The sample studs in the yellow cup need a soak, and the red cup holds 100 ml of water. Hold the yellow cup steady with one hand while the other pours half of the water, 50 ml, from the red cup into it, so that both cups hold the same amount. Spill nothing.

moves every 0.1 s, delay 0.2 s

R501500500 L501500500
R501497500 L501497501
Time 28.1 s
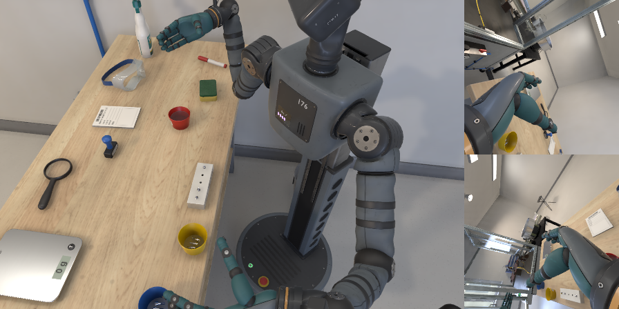C550 R466629463484489402404524513096t515488623i521606624m504606625r487607622l472604602e513690483 L489639301430490571570471565096t515512623i521394624m504394625r487393622l472396602e579679320

R501490501e500491500 L501490501e499491500
R502482501e500482499 L501482500e500482500
R502477501e500478500 L502476500e500477499
R501476500e499477502 L502475501e499477499
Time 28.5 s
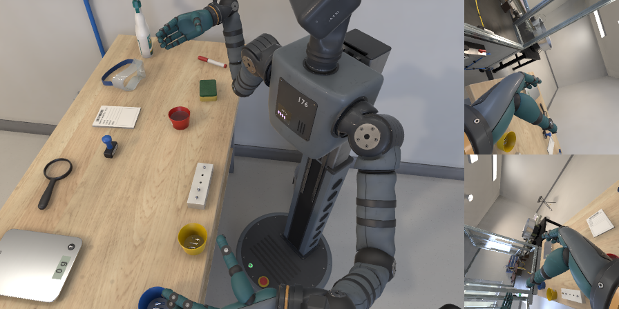C550 R466626463484489402404524513096t515488623i521606624m504606625r487607622l472604602e513688483 L489636301430490571570471565096t515512623i521394624m504394625r487393622l472396602e578677320

R501477500e499478501 L501477501e499478499
R501482500e501481498 L501482500e500481501
R501490501e502488495 L501490500e500488502
hold
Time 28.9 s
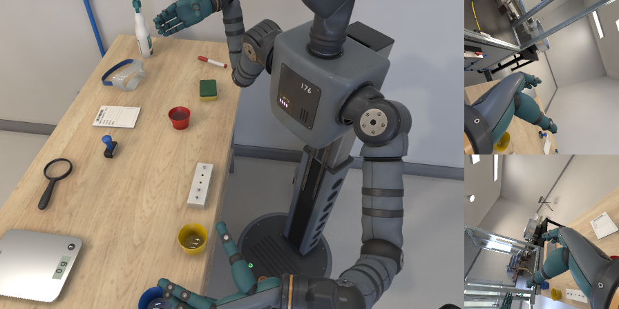C550 R466616463484489402404524513096t515488623i521606624m504606625r487607622l472604602e513678484 L489626301430490571570471565096t515512623i521394624m504394625r487393622l472396602e578667319

hold
hold
hold
R501500500 L502500501
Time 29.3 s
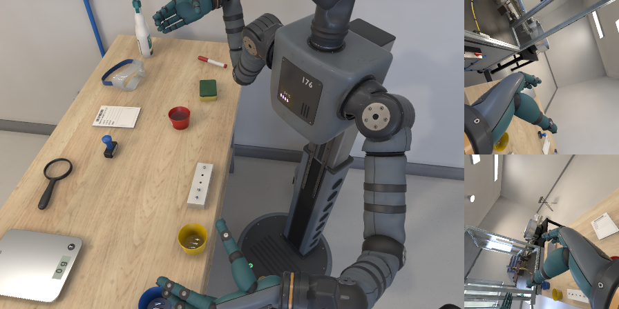C550 R466615463484489402404524513096t515488623i521606624m504606625r487607622l472604602e513675482 L489624301430490571570471565096t515512623i521394624m504394625r487393622l472396602e579664320

R498504499501500500500e507501500 L503504504499500500500
R494510499503500501500e513502500 L504510509497500499500
R488521501505500501500e510504496 L505519516495499497500
R482530503508500501500 L507527521493498496500
R482537506512500501500 L508532525491498495500
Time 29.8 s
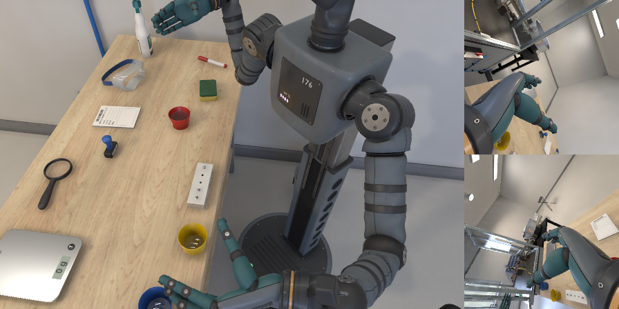C550 R464617463484491402404523513096t515488623i521606624m504606625r487607622l472604602e516675483 L489627303430492571570472566096t515512623i521394624m504394625r487393622l472396602e580665321

R485541509514500501500 L508535527489498494500
R489542512515500502500e516501500 L508535528487498493500
R494541514517501502500e519499503 L507535527486498492500
R499539517517501502500e515499501 L506534526486498492500
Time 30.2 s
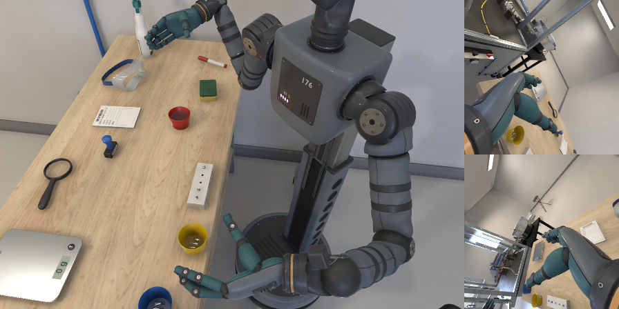C550 R456633465485507401403520516096t515488623i521606624m504606625r487607622l472604602e518678479 L492641313428508569566476572096t515512623i521394624m504394625r487393622l472396602e589671329

R502538517517500502500e512500499 L504534526486498492500
R505539516517500501500e512501497 L502535526486498492500
R507540516517500502500 L501536525486498492500
R509541515517500502500 L498536525487498492500
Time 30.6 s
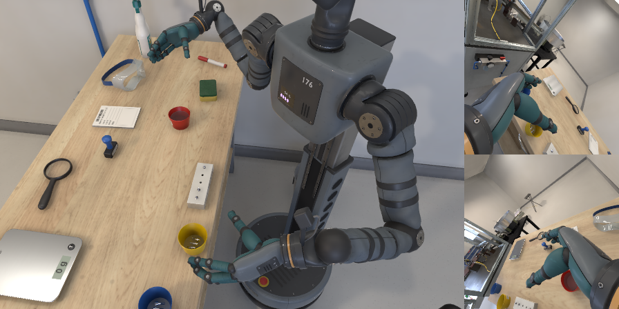C550 R455652472484531406403512520096t515488623i521606624m504606625r487607622l472604602e525677480 L494658325428531562560485578096t515512623i521394624m504394625r487393622l472396602e598674337

R510543511516500502500 L495537525488498493500
R509543505514500502500 L492538522489498494500
R507542499512500501500 L489536520490498494500
R504536493508500501500 L488530516493499496500
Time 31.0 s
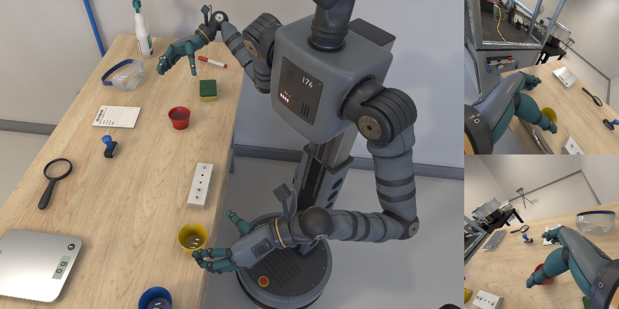C550 R458672479483553417403504522096t515488623i521606624m504606625r487607622l472604602e532679476 L493675336431551551556494582096t515512623i521394624m504394625r487393622l472396602e599679347

R501527490505500501500 L489524511496499498500
R500517491 L492517506
R500509494 L496509504
R501504497 L499503502
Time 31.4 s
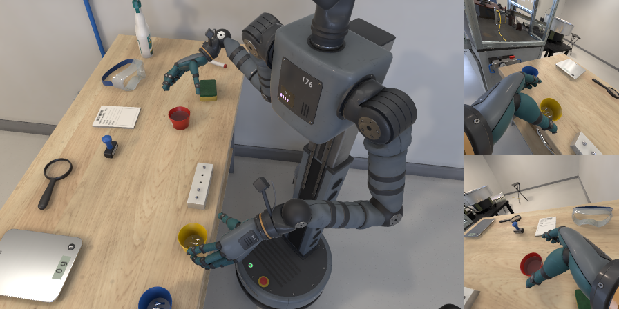C550 R459689477483563424402500522096t515488623i521606624m504606625r487607622l472604602e537682467 L488689343433560544555500584096t515512623i521394624m504394625r487393622l472396602e596683357

R501501499
hold
hold
hold
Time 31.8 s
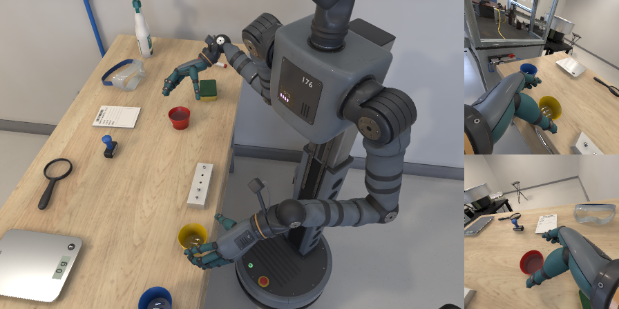C550 R459692476483563425403500522096t515488623i521606624m504606625r487607622l472604602e537682465 L486692344433560543554500584096t515512623i521394624m504394625r487393622l472396602e595684359

hold
R502498500 L502500499
hold
R502499500 L502500499
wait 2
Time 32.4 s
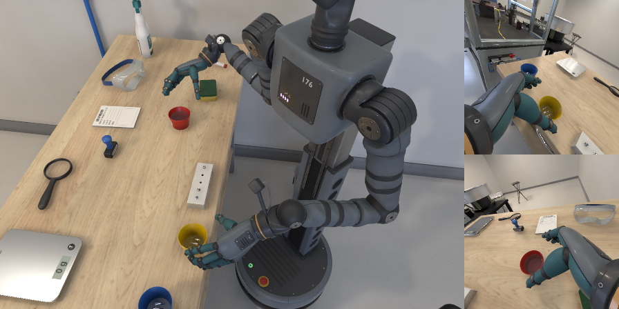C550 R459691476483563425403500522096t515488623i521606624m504606625r487607622l472604602e537682466 L486692344433560543554500584096t515512623i521394624m504394625r487393622l472396602e595684359

hold
R500503496 L498504502
R499508491 L495509504
R498514487 L492514506
R497518485 L489518507
R498520485 L488519508
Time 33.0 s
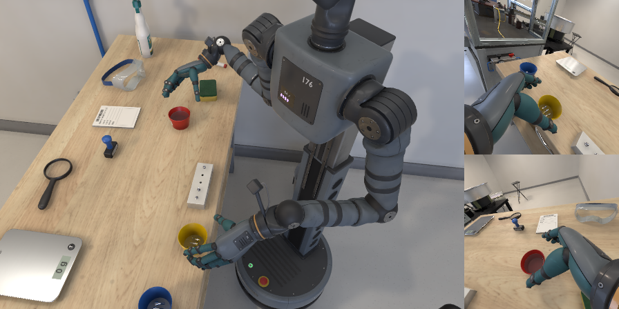C550 R459693474483563425403500522096t515488623i521606624m504606625r487607622l472604602e538683464 L485694345433560543554500584096t515512623i521394624m504394625r487393622l472396602e594684360

R498519486e508500493 L490518507
R499516488e511497500 L492515506e494501501
R500513492e510497503 L494511505e496500495
R500508494e507497503 L496508503e497500496
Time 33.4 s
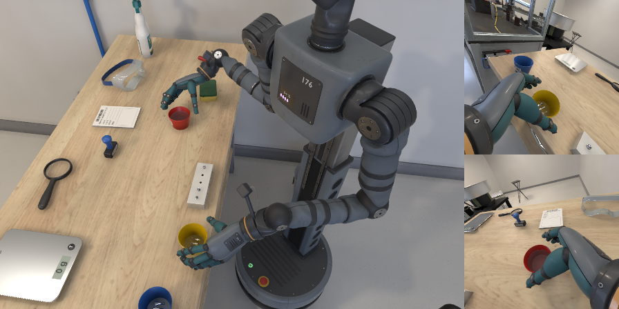C550 R457702467483563425402500522096t515488623i521606624m504606625r487607622l472604602e539684459 L480702348433560543554500584096t515512623i521394624m504394625r487393622l472396602e590686364

R500504496e505498503 L498505502
R501502498
hold
hold
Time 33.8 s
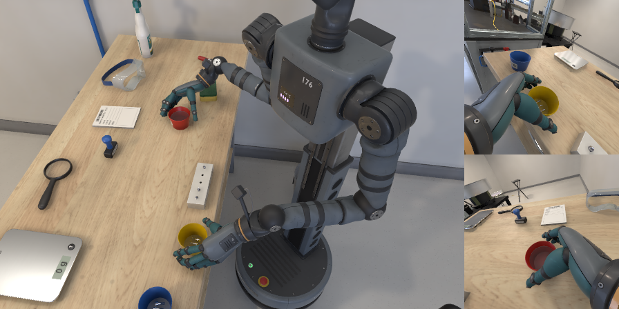C550 R457706464483563425402500522096t515488623i521606624m504606625r487607622l472604602e543682460 L477706349433560543554500584096t515512623i521394624m504394625r487393622l472396602e589686363

hold
Rt500505501i500495501m500495500r500495500l500497502 Lt500496501i500505501m500505500r500505500l500503502
hold
Rt500504501i500495501m500495500r500495500l500497502 Li500505501m500505500r500505500l500503502
Rt500506500i500494500m500495500r500495500l500496502 Lt500494500i500506500m500505500r500505500l500504502
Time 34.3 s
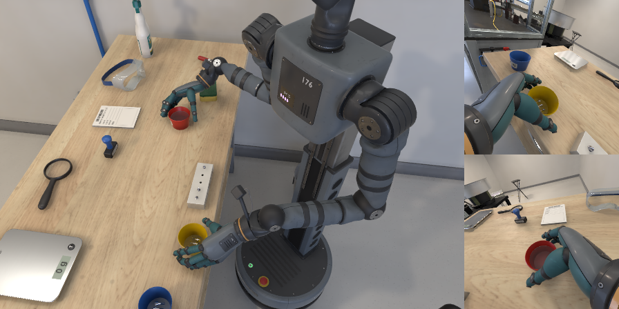C550 R457706464483563425403500522096t515490624i521603625m504604625r488604622l472603603e543682460 L477706350433560543554500584096t515510624i521397625m504396625r488396622l472397603e589686363

Rt500506500m500495500r500495500 Lt500494500m500505500r500505500
Ri500496500m500495500r500495500l500497502 Lt500494500i500504500m500505500r500505500l500503502
Rt500505500i500495500m500495500r500495500 Lt500494500i500505500m500505500r500505500
Rt500506500i500495500m500495500r500495500l500498501 Lt500494500i500505500m500505500r500505500l500502501
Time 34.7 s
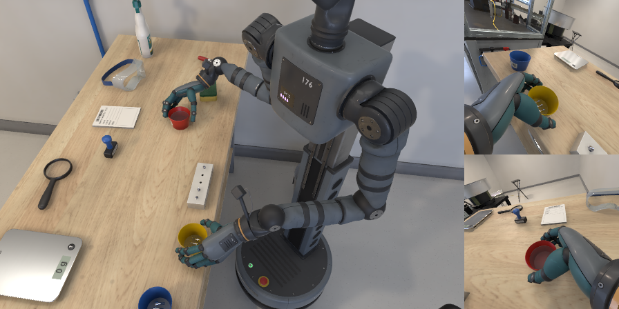C550 R457706464483563425403500522084t515498624i521595625m504598625r488598622l472598605e543682460 L477706350433560543554500584085t515503624i521405625m504402625r488402622l472402605e589686363

Rt500506500m500495500r500495500l501495502 Lt500494500m500505500r500505500l501505502
Rt500506500i500495500m500495500r500495500l500495502 Lt500494500i500505500m500505500r500505500l500505502
Rt500505500i500495500m500495500r500495500 Lt500494500i500505500m500505500r500505500l500505502
Rt500505500i500495500m500495500r500495500l500495501 Lt500494500i500505500m500505500r500505500l500505501
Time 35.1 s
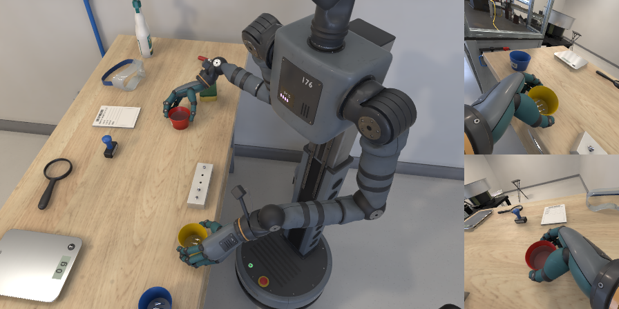C550 R457706464483563425403500522072t515504624i521590625m504592625r488592622l472594608e543682460 L477706350433560543554500584073t515496624i521409625m504408625r488408622l473406608e589686363

Rt500501500i500501500m500495500r500495500l500495500 Lt500499500i500499500m500505500r500505500l500505500
Ri500499500m499500500r500495500l500496500 Li500499500m500505500r500505500l500504500
Rt500508500i500496500m500499500l499499499 Lt500494500i500503500m500501500r500504500l500502500
Rt500515500i500492500m500497500l499502498 Lt500486500i500507500m500501500
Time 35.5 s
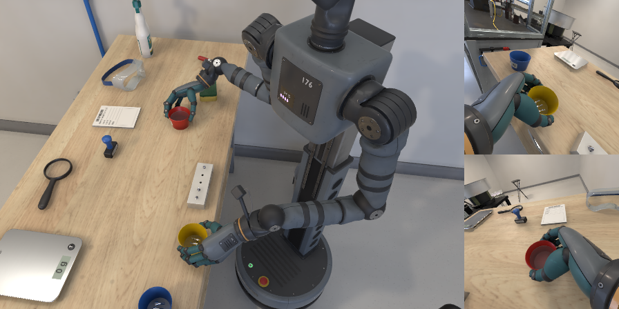C550 R457706464483563425403500522068t515505624i521588625m504587625r488586622l473584611e543682460 L477706350433560543554500584068t515495624i521411625m504413625r488414622l473414609e589686363

Rt501520499i500490500m501495499 Lt501479499i500510500m500503499
Rr500497500 Li500510500m500505499
Ri500489500m500494499l500500499 Li500511500m500506499r500503500l500501500
hold
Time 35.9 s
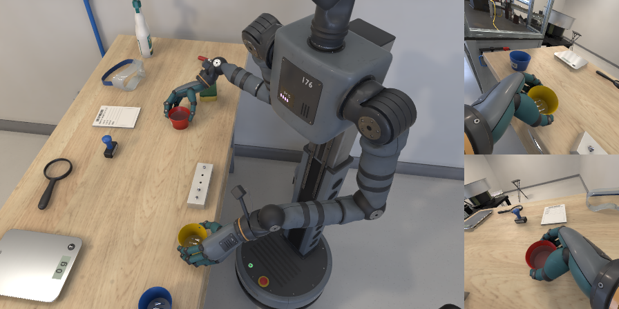C550 R457706464483563425403500522065t515508624i521587625m504588625r488584622l473584609e543682460 L477706350433560543554500584066t515493624i521411625m504413625r488416622l473415609e589686363

hold
R501495499
R501490497e506496507
R501485491e511494509
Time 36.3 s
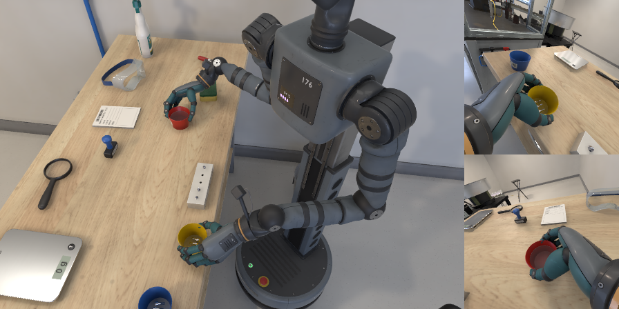C550 R457706464483563425403500522065t515508624i521587625m504587625r488584622l473583609e543682460 L477706350433560543554500584065t515493624i521412625m504413625r488417622l473416609e589686363

R501480483e512493508
R501479473500498500500e514491512
R500481464501495500500e513488518
R499484458501491501500e506487524
